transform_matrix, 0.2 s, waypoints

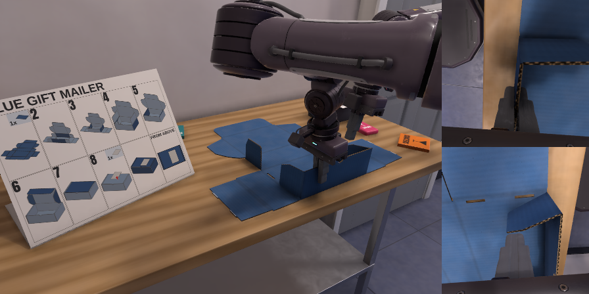R 501 -93 103, 0 19 -98, -100 -2 0, 0. L 440 65 50, 1 -14 -99, 100 3 1, 2. Base. Camera -60 627 498, 77 -43 -46, -49 -87 1
right matrix: 0.017 -1.000 0.002 0.501 -0.982 -0.016 0.186 -0.093 -0.186 -0.005 -0.983 0.103; gripper: 0.000
left matrix: -0.024 1.000 0.011 0.440 0.990 0.026 -0.140 0.065 -0.140 0.008 -0.990 0.050; gripper: 0.002
base: 0.000 0.000 0.000

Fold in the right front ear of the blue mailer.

right matrix: 0.016 -1.000 -0.002 0.539 -0.958 -0.016 0.285 -0.122 -0.285 -0.002 -0.959 0.116
left matrix: -0.025 1.000 0.008 0.441 0.990 0.026 -0.141 0.066 -0.141 0.005 -0.990 0.044; gripper: 0.000
